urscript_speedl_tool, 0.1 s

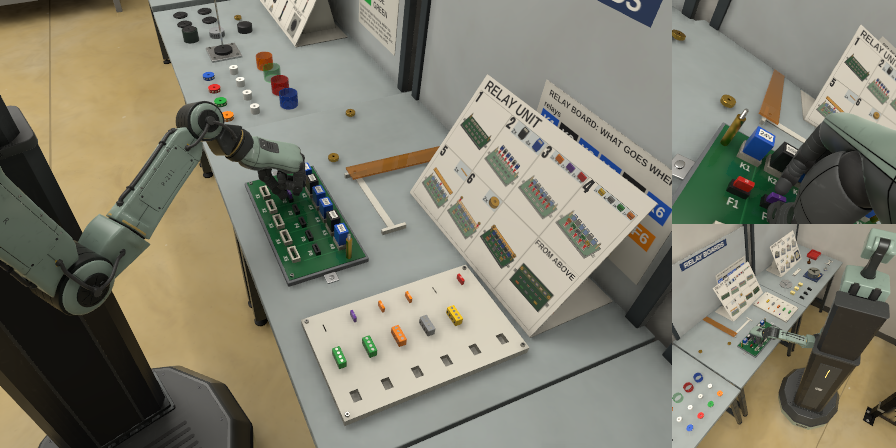R -107 743 849, 12 99 3, 97 -13 20, 2, tips 19 42 148, 21 72 150, 9 54 77, -13 50 69. Base. Camera 784, 0 71 71, 100 1 0

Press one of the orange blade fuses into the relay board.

speedl(in_tool([0.000, 0.001, -0.004, 0.00, 0.00, 0.00]), a=5)
rq_move(242)
set_thumb([0.004, 0.012, 0.005])
set_index([0.007, -0.015, 0.008])
set_middle([-0.005, 0.004, 0.018])
set_ring([0.000, -0.001, 0.018])
set_base([0.000, 0.000, 0.00])
